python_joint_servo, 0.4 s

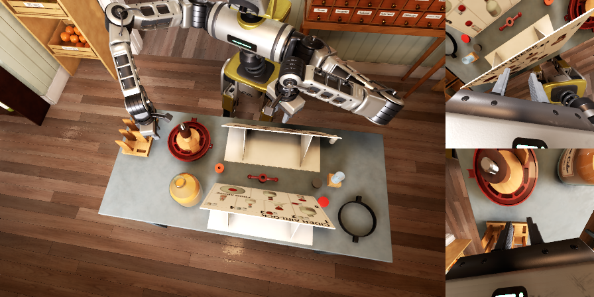R joints 115 31 -126 88 -66 70 100, 494 -175 1033, 0 0 -100, 81 59 0, 30. L joints 108 65 -71 131 120 -111 51, 280 235 1182, 0 1 -100, -38 -93 -1, 40. Torso joints 477. Base. Camera 716 323 1922, -30 -24 -92, -50 86 -7
right.servo_j([2.011, 0.541, -2.195, 1.543, -1.154, 1.224, 1.745])
right.gripper.move(0.030)
left.servo_j([1.883, 1.131, -1.240, 2.285, 2.097, -1.930, 0.884])
left.gripper.move(0.040)
torso.move(0.477)
base.move(0.000, 0.000, 0.000)

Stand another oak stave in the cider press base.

right.servo_j([1.959, 0.694, -2.176, 1.474, -1.222, 1.272, 1.826])
left.servo_j([1.883, 1.130, -1.240, 2.285, 2.097, -1.931, 0.885])
